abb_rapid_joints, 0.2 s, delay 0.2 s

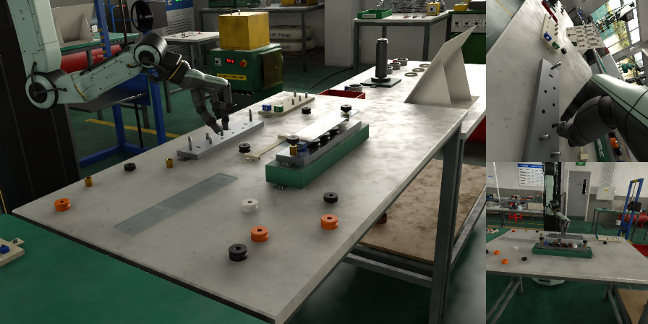R joints -23 -6 119 19 -70 -52, 487 243 52, 36 -2 -93, 34 93 11, 0, tips 21 44 148, 22 66 150, 8 54 76, -13 51 68. Torso joints 655. Base. Camera 1359 -638 435, -63 69 -37, 75 65 -6
MoveAbsJ [-22.9,-5.7,118.8,19.3,-70.1,-52.4], vmax, fine, tool0;
g_MoveTo 0.0;
Set_thumb [21.0,43.5,148.3];
Set_index [21.9,65.9,150.4];
Set_middle [8.3,54.4,76.0];
Set_ring [-13.4,51.4,68.0];
Set_torso [655.3];
Set_base [0.0,0.0,0.0];

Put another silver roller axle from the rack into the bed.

MoveAbsJ [-22.5,-5.7,118.4,19.5,-69.7,-52.9], vmax, fine, tool0;
Set_thumb [21.0,50.5,147.3];
Set_index [22.9,58.4,148.1];
Set_middle [8.3,53.4,77.0];
Set_ring [-13.4,51.4,67.5];
Set_base [-0.1,0.0,0.0];
